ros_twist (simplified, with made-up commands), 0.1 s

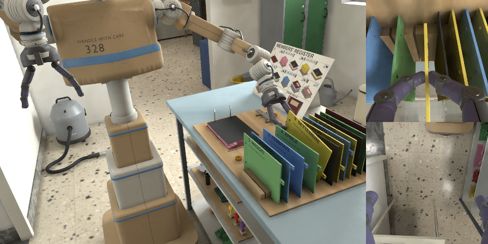R 470 -217 393, 0 0 -100, 0 100 0, 126, tips 0 -74 146, 0 74 147. L 540 514 134, 73 -1 -69, 1 100 0, 0, tips 0 7 145, 0 -7 146. Base. Camera 1333 -106 679, -85 25 -46, 33 94 -10

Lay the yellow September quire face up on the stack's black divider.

right_twist: {linear: {x: 0.000, y: 0.000, z: 0.000}, angular: {x: 0.00, y: 0.00, z: 0.00}}
right_gripper: {position: 0.126}
right_thumb: {thumb_x: 0.000, thumb_y: 0.000, thumb_z: 0.000}
right_index: {index_x: 0.000, index_y: 0.000, index_z: 0.000}
left_twist: {linear: {x: -0.017, y: 0.000, z: 0.160}, angular: {x: 0.01, y: 0.22, z: -0.01}}
left_gripper: {position: 0.000}
left_thumb: {thumb_x: 0.000, thumb_y: 0.000, thumb_z: 0.000}
left_index: {index_x: 0.000, index_y: 0.000, index_z: 0.000}
cmd_vel: {linear: {x: 0.000, y: 0.000}, angular: {z: 0.00}}
